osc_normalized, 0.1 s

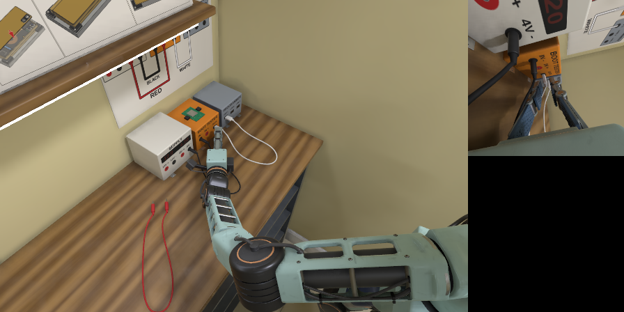R 681 -299 53, 47 -88 -8, 7 -6 100, 20. Camera 306 336 761, 30 -60 -74, -89 -46 2

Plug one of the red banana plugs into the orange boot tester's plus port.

[-0.019, 0.055, 0.080, 0.171, -0.032, -0.038, 0.65]
